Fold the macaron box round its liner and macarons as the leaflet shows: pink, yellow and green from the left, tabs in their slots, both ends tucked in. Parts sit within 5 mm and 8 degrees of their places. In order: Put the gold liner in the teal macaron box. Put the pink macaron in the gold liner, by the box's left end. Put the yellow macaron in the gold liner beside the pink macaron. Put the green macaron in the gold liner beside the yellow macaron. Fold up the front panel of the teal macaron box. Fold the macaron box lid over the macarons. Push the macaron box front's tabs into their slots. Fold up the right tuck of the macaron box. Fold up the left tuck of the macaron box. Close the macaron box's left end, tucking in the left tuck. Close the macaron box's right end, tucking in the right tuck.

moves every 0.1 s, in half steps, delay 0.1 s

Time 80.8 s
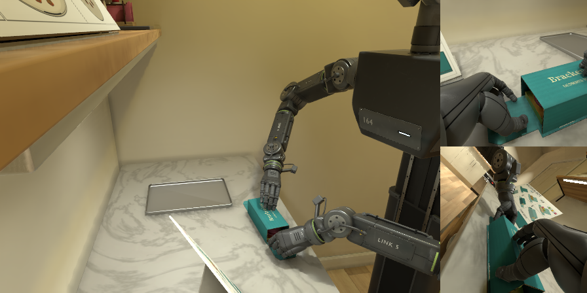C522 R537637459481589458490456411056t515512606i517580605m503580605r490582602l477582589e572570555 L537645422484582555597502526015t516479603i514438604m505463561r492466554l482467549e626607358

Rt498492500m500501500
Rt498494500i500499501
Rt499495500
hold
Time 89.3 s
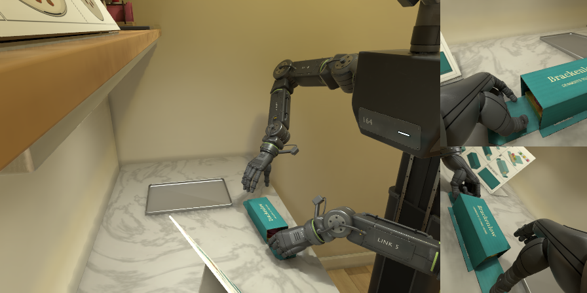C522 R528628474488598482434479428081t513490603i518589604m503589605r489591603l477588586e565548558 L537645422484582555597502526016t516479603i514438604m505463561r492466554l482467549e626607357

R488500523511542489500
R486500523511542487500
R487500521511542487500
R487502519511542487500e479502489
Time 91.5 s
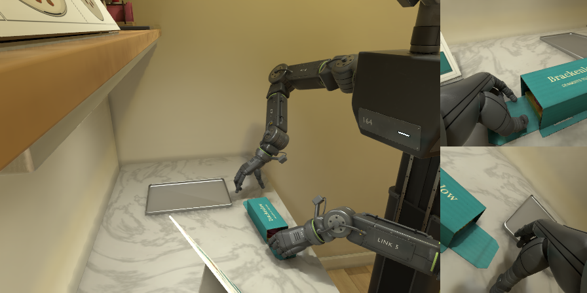C522 R522637488500600500403500475073t513490603i516589604m504561599r489565602l478575590e560552555 L537645422484582555597502526016t516479603i514439604m505463561r492466554l482467549e626607357

Rm501485471r502481460l503469461
Rt500499500l501491469
Rm500499496l501500488
Rr500500498l501500496
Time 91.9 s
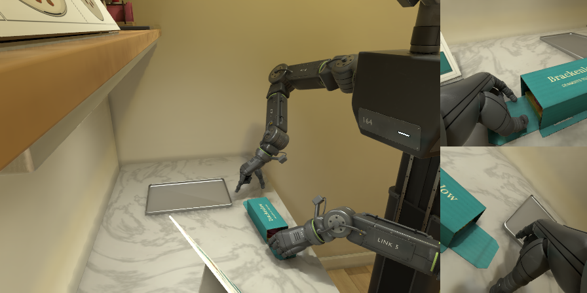C522 R522637488500600500403500475061t513489603i513589604m505537563r492534557l482533553e560552555 L537645422484582555597502526016t516479603i514439604m505463561r492466554l482467549e626607357

Rt500504501i500499500l501500498
R500504498t500511501i500493501l500500498
R498506498t500512501i500488501
R498510498t500513500i500489500
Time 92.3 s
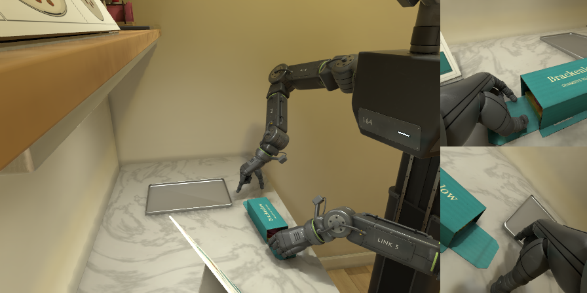C522 R522638487500600500403500475048t513498604i513581606m505536563r492534556l482533551e560552555 L537645422484582555597502526016t516479603i514438604m505463561r492466554l482467549e626607357

R500510498t500512500
R500512498t500513500i500493499
R500512498t500514500i500489500
R500512498t500512500i500488500
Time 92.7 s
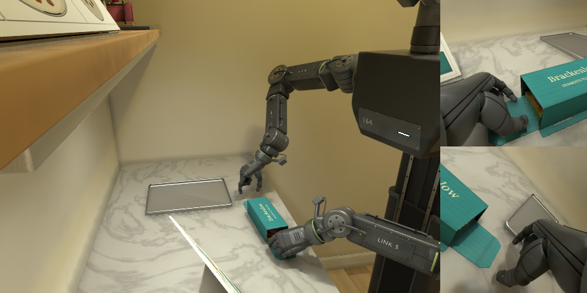C522 R522639487500600500403500475030t513511604i513571605m505536563r492534556l482533550e559553554 L537645422484582555597502526016t516479603i514438604m505463561r492466554l482467549e626607357

R500510498t500509500i500488500
R500510498t500508500i500488500
R500510500t500499500i500496500
R500510500t501514496i502485496m500500498r500500499l500500498
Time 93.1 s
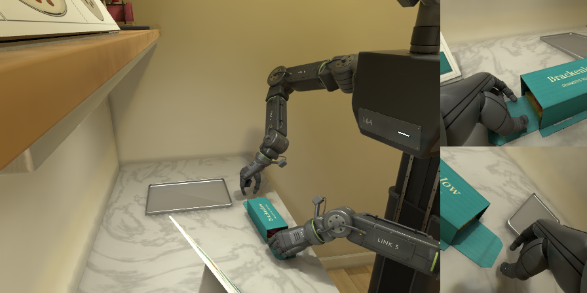C522 R522641487500600500403500475011t513522605i513557606m505536563r492534556l482533550e559554554 L537645422484582555597502526016t516479603i514439604m505463561r492466554l482467549e626607357

Rt500502500i500496500m500501500r500501500l500500499
Rt500503500
Rt499498501i499503501m500500501
Rt501516495i503484494m500500499r500500499l501500499
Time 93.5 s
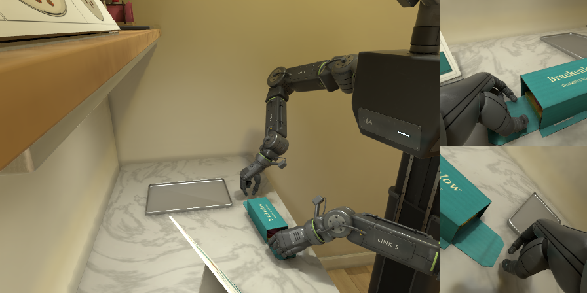C522 R522642487500600500403500475005t513526604i513551605m505537562r492534555l482533549e559555553 L537645422484582555597502526016t516479603i514439604m505463561r492466554l482467549e626607357

Rt500501500i499500500m500499500r500499500l501500501
R498504498t501509497i501490497m500500499r500500499l501500500
R498514496t499493502i498508502m500500501r500500501l500500501
R498524494
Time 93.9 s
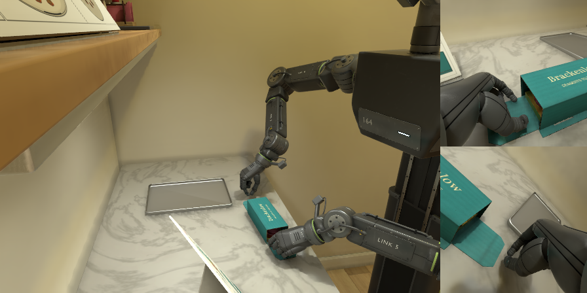C522 R522643487500600500403500475000t513533602i514544603m505537562r492534555l482533550e558555553 L537645422484582555597502526016t516479603i514438604m505463561r492466554l482467549e626607357

R498524494
R501518492500498500500
R503508484
R505502478
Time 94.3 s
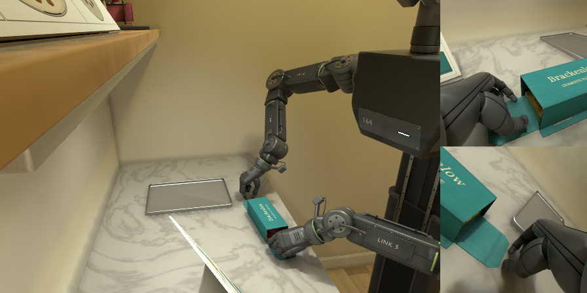C522 R522646486500600500403500475004t512527604i513551605m505537563r492534556l482533550e557557552 L537645422484582555597502526016t516479603i514438604m505463561r492466554l482467549e626607357

R505496480t502500501i500501501
R503490484t502502500i500499500
R503484484t502508498i501493498m500500498r500500498l500500499
R503480482t501504499i501495499m500500497l501500498
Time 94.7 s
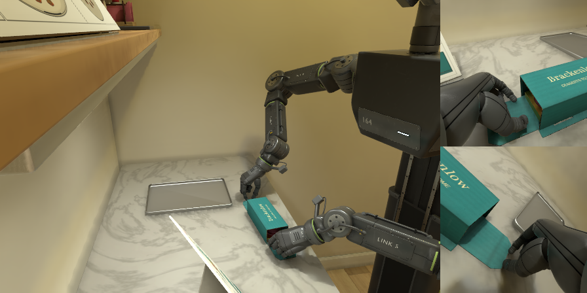C522 R522645485500600500403500475004t512528604i513552605m505537563r492534556l482533550e557558551 L537645422484582555597502526016t516479603i514438604m505463561r492466554l482467549e626607357

R505478478t501499500i500499500r500500497
R506480474l500501499
R506480472r500500499
R506484474m500500501r500500501
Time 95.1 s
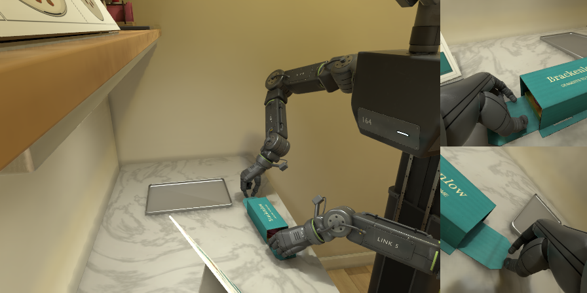C522 R522642484499600501403500476002t512529604i513552606m505537560r492534553l482533548e557557551 L537645422484582555597502526016t515479603i514438604m505463561r492466554l482467549e626607357

R503488486l500500501
R500496498
R497510514
R492518530i500501500m500500501r500500501l500500501
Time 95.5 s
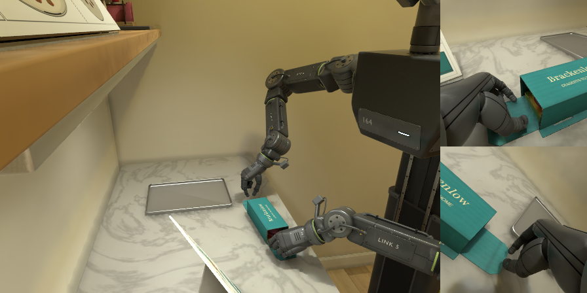C522 R522640483500600500403500475003t513528604i513551605m505537561r492534554l482533549e557556552 L537646422483582556597502526016t516480603i514439604m505463561r492466554l482467549e626607357

R494516526t500499500i500501500
Rm500500501r500500501
hold
hold
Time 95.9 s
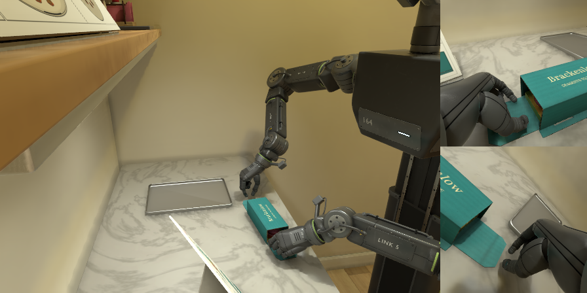C522 R522642486500600500403500475005t513527604i513552605m505537562r492534555l482533550e558555553 L537645422484582555597502526016t516480603i514439604m505463561r492466554l482467549e626607357

hold
R498512498
R498524496
R498526496
R500520496
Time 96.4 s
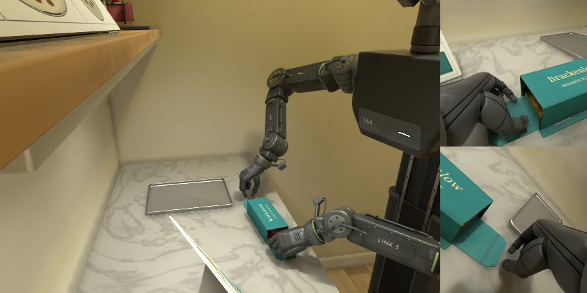C522 R521644486500600500403500475005t513527604i513552605m505537562r492534555l482533550e558556552 L537645422484582555597502526016t516480603i514439604m505463561r492466554l482467549e626607357

R501510490
R505504482
R505500480
R503494484
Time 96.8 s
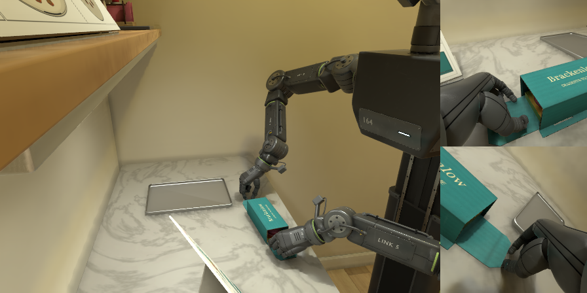C522 R522646485500600500403500475004t512527604i513551605m505537562r492534555l482533550e557558551 L537645422483582555597502526016t516479603i514439604m505463561r492466554l482467549e626607357

R503486486t502500501
R503478484
R505472482
R505470482t503500500
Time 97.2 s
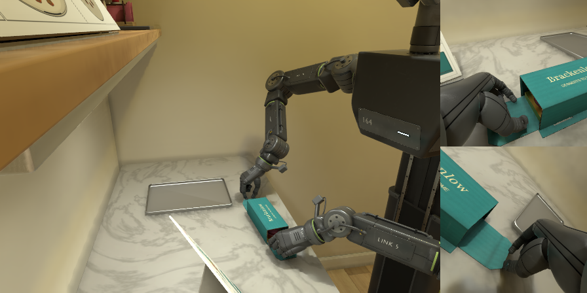C522 R522644484500600500403500475005t511527605i513552605m505537562r492534555l482533550e557558551 L537645422484582555597502526016t516479603i514439604m505463561r492466554l482467549e626607357

R505470480
R505470480
R505472478
R506474474t502500500e486494493
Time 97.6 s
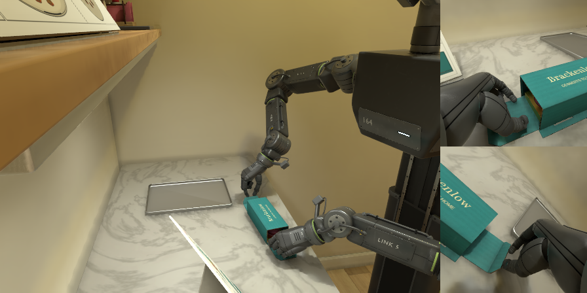C522 R523639481500600500403500475005t512527604i513552605m505537562r492534555l482533550e557557551 L537645422484582555597502526016t516480603i514439604m505463561r492466554l482467549e626607357

R506480474
R506486474
R505494478
R505502482
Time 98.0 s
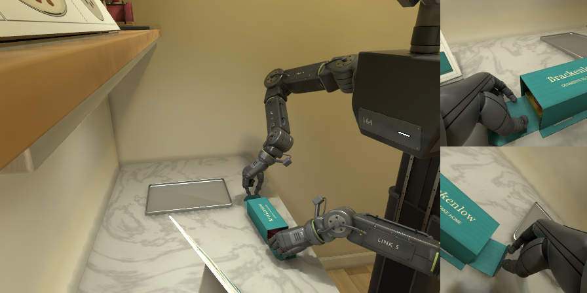C522 R524635478500600500403500475005t512527604i513552605m505537562r492534555l482533550e555556550 L537645422484582555597502526016t516480603i514439604m505463561r492466554l482467549e626607357

R503510490
R500518496
R498524502
R498528504t503500500
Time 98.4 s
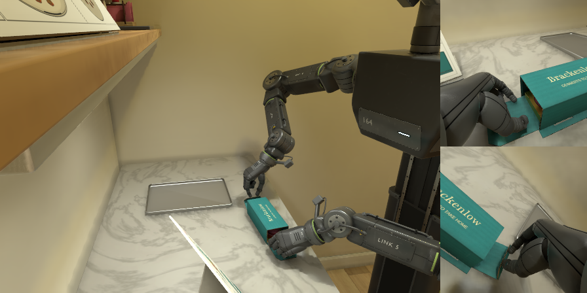C522 R524636476500600500403500475005t512527604i513552605m505537562r492534555l482533550e553558549 L537645422484582555597502526016t516480603i514439604m505463561r492466554l482467549e626607357

R498530506
R500530504
R500528502t502500500
R498526498
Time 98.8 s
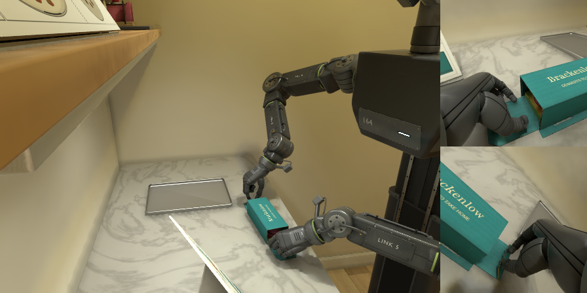C522 R524641476500600500403500475005t513527604i513552605m505537562r492534555l482533550e553559548 L537645422484582555597502526016t516480603i514439604m505463561r492466554l482467549e626607357

hold
R500508500t500500501
R498492506
R497478512t499500500
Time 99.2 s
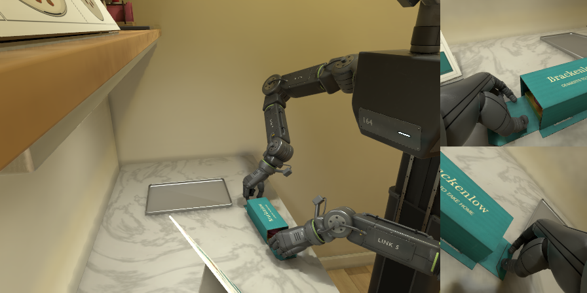C522 R524644476500600500403500475004t515527605i513552605m505537562r492534555l482533550e553561547 L537645422484582555597502526016t516480603i514439604m505463561r492466554l482467549e626607357

R495474518t498499500
R492478524t498498500i500502500
R490492531497500508500t498491500i499507500
R492500532497498514500t499489500i499511500
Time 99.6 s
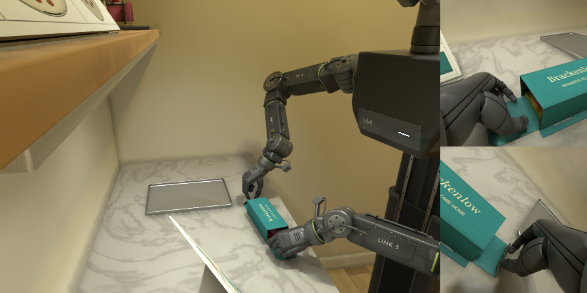C522 R523640479500600500403500475006t513526605i513552605m505537562r492534555l482533550e555557550 L537645422484582555597502526016t516480603i514439604m505463561r492466554l482467549e626607357

R494504526
Ri500505500
hold
R500502500
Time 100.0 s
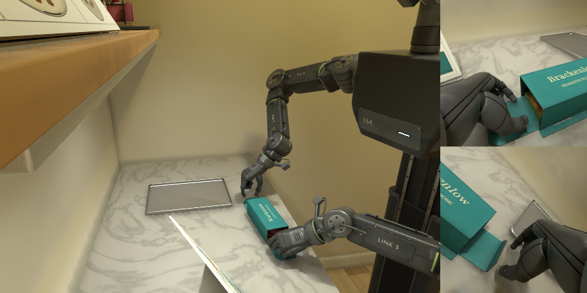C522 R522640483494600498404494474021t512516605i512562605m505537562r492534555l482533550e558557552 L537645422484582555597502526016t516480603i514439604m505463561r492466554l482467549e626607357

hold
hold
R500488502492500497500 L504502502t497506501r500500501
R500474504484500495500 L504482500t497507501i499496501e491494489
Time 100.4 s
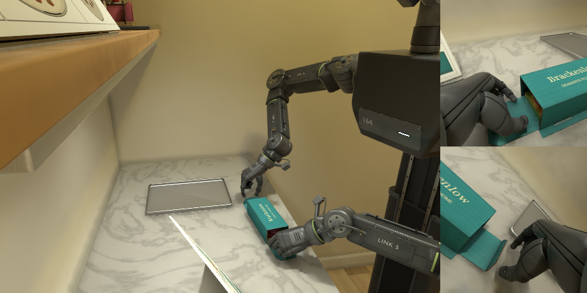C522 R522640483494600498404494474021t512516605i513562605m505537562r492534555l482533550e558557552 L537645422484582555597502526016t516480603i514439604m505463561r492466554l482467549e626607357

R498462506476500492500 L505466490t497509501i499494501m500500501l500500501
R500458504475500490500t501499500i500502500 L505454478498500498500t498498501i499501501
R504458494473500488500t501498500 L510462473490500497500t499490500i500509500r500500501
R509462483471498488500i500502500 L512478473480500495500t500487500i500512500
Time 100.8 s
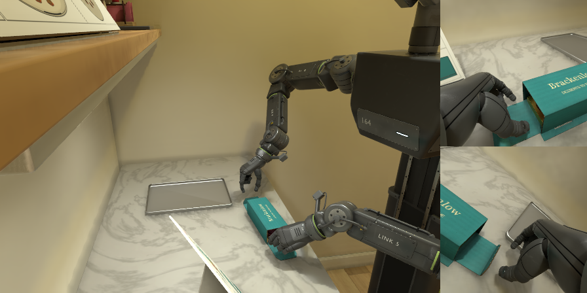C522 R522635484498599486403495475022t512515605i513563605m505537562r492534555l482533550e561552556 L538641421485583554597500526023t513485605i513436606m505463562r492466555l482467550e625606355

R510466473471498488500 L511490479474500492500t500492498i501509498
R511470463469498488500 L509496481468500492500t502476491i503524491m500500498r500500498l500500498
R514478437465500486500 L509498481465500490500t500498500i500503500m500500501r499500500l500499500
R520488409463500485500 L511502479463500489500m500500501
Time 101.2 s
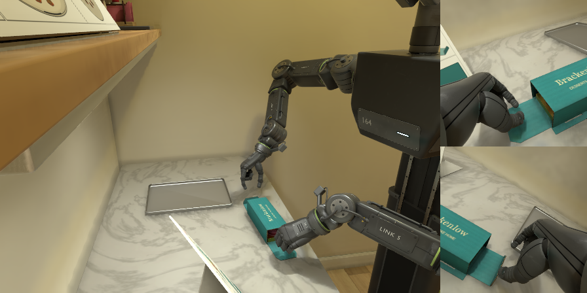C522 R523630478505595470403497474024t513514605i513564605m505537562r492534555l482533550e564548558 L539639417488590542597500526000t513466601i514455601m505463561r492466555l482467549e624605353

R524502405467498486500 L512506477461500489500t500503502i500498502m500500501r500500501l500500501
R521516419473498488500 L512508477461500489500t502481492i504519491m500500498r500500498l500500498
R515526449 L509508479461500489500t500496499i500504499m500500499r501500500l500501500
R510532475490500497500e481526481 L507502486464502492500t499506502i499493502m500500501e480508525
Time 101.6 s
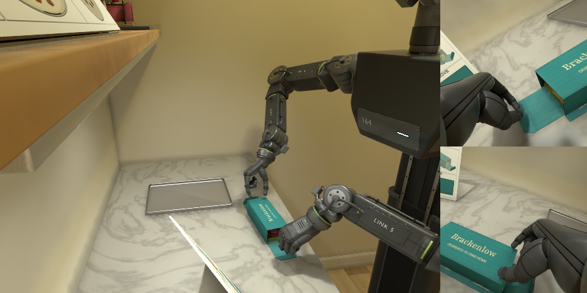C522 R526630464513588454403500474024t513514605i513564605m505537562r492534555l482533550e560554554 L541640412494597521596500526000t513465602i514457602m505463561r492466554l482467549e620605354

R507530490 L500498494470504494500m500500501r500500501l500500501e545552611
R504524496 L507504486472500492500i499494502e583566662
R506522498 L511512481477498490500e586556656
R504522498t498500500 L513514479e554528598
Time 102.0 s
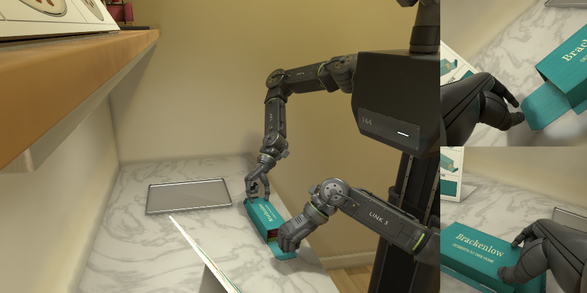C522 R527633462513586451403500474024t514514605i513565605m505537562r492534555l482533550e558556552 L541640411498600505597501525004t512472604i513449605m505463562r492466555l482467550e624611367

hold
Ri498499500
Rt496498500
Rt495499500i497499500
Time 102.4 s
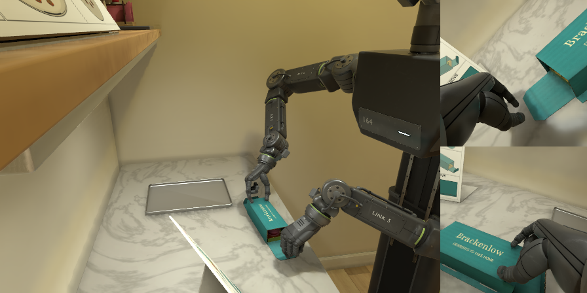C522 R527633462513586451404499474024t515515604i514565605m505537562r492534555l482533550e557556552 L543642408500600500597500526004t512473604i513449605m505463562r492466555l482467550e630614379

Rt495499500
Rt494499500i497499500
L496502498
hold
Rt494499500i498498500
hold
